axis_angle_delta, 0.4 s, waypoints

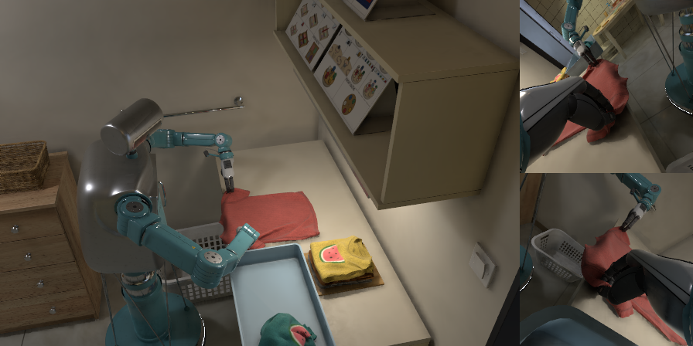R 439 -104 13, 1 11 -99, 7 99 11, 1, tips 16 42 122, 21 57 124, 4 59 123. L 434 247 37, 1 -11 -99, -7 99 -11, 0, tips 16 -43 122, 20 -58 124, 5 -58 124. Base. Camera 289 -1435 1378, 14 79 -60, 98 -19 -3

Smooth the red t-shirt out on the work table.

right position: -0.1 -0.1 -0.3; rotation: -0.48 0.18 0.86 0.5; gripper: 0.0; thumb: 0.1 0.7 -0.3; index: -0.1 -0.6 -0.2; middle: 0.0 -0.2 -0.1
left position: 0.0 -1.6 2.1; rotation: 0.11 -0.72 0.69 0.4; gripper: 0.0; thumb: 0.0 -0.9 -0.4; index: 0.0 0.8 -0.3; middle: 0.0 0.3 -0.1
base: 0.0 -0.1 0.0
